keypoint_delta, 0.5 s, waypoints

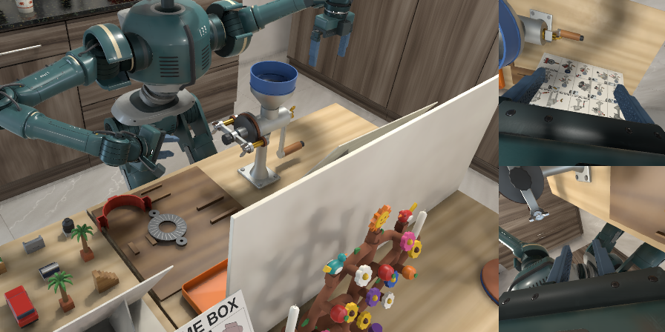R -161 736 1000, 51 44 74, -31 89 -32, 34. L 259 533 1193, 0 100 0, 77 0 64, 110. Base. Camera 1682, 4 62 78, 100 -7 0

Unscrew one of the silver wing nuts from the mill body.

R524516518547438466517418542 L500500500 B500500500
